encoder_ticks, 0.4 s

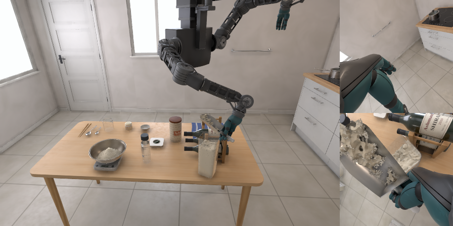R joints 74 22 -99 61 61 -93 -87, 612 -293 324, 39 -81 -44, -55 18 -82, 0, tips 18 51 121, 25 54 126, 5 41 119, -10 43 56. L joints 1 140 6 92 111 -115 128, 377 529 802, 6 -1 -100, 61 -79 4, 96, tips 15 12 123, 21 -106 124, 4 -106 125, -13 -107 122. Torso joints 652. Base. Camera 1155 -997 889, -74 51 -44, 58 82 -2
2887,2297,923,2741,2738,986,1060,0,18,51,121,25,54,126,5,41,119,-10,43,56,2057,3636,2121,3094,3316,744,3500,96,15,12,123,21,-106,124,4,-106,125,-13,-107,122,652,0,0,2048

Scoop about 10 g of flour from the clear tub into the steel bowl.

2887,2297,923,2740,2739,984,1058,0,30,74,107,17,27,112,5,39,118,-10,43,56,2057,3635,2121,3095,3317,744,3501,96,15,12,123,21,-106,124,4,-106,125,-13,-107,122,652,17,-15,1965
